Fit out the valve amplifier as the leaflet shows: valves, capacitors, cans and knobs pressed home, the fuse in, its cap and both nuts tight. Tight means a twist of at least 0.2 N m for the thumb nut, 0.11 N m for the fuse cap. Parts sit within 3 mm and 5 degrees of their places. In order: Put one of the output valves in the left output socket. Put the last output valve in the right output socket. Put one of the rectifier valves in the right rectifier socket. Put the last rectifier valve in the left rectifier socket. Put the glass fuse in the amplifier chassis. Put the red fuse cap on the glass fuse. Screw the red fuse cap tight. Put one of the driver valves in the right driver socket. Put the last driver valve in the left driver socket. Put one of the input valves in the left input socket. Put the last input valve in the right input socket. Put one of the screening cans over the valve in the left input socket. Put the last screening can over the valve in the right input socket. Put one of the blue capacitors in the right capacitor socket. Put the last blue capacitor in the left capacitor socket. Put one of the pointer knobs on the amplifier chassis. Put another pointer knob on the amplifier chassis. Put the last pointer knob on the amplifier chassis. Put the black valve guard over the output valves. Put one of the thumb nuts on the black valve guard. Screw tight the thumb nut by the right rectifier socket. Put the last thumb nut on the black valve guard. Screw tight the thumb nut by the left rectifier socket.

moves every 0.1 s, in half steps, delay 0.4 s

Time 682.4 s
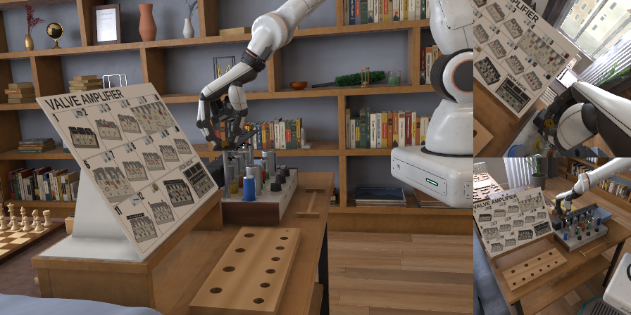C511 R487541536496600497401497513016t521547676i534583678m508584677r486561579l469559572e610423523

R503500500501522499500
R503500500500526500500
R503500500500532500500
R503500500501538499500
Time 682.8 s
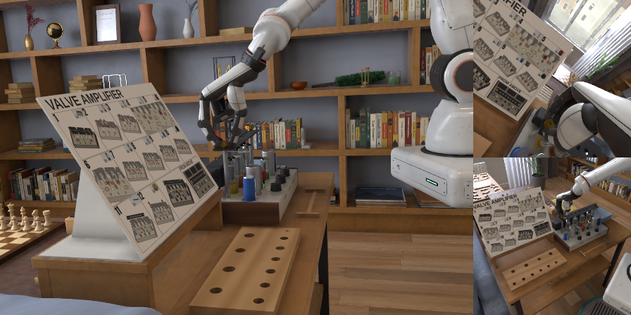C511 R487541536496600497403497526016t521547676i534583678m508584677r486561579l469559572e610423522

R501500499501544499500
R501500499501554499500
R503500500501560499500
R503500500501562499500
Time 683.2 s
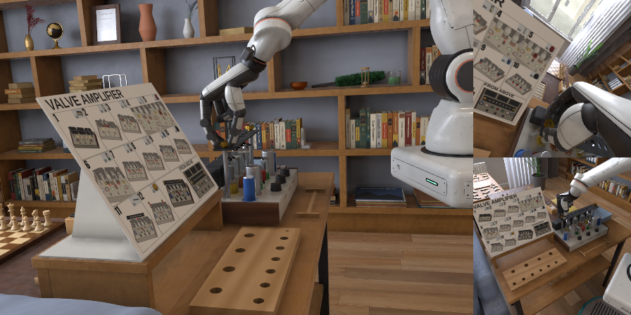C511 R487541536495600497412497548015t521547676i534583678m508584677r486561579l469559572e610423521

R501500499501564499500
R501500499501564496500
R501500499501562496500
R503500500500564497500
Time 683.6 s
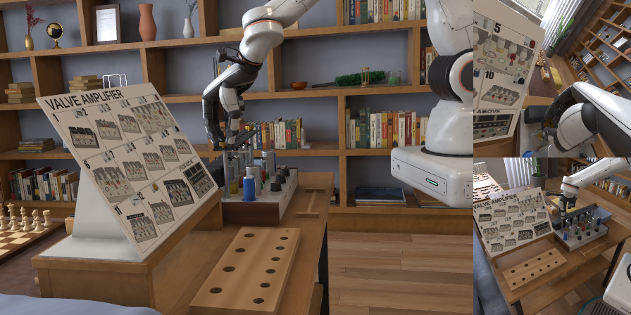C511 R487541538494600500440497580015t521547676i534583678m508584677r486561579l469559572e605424519

R503500500499562499500
R503500500500562497500
R503500500500564497500
R503500500499564499500
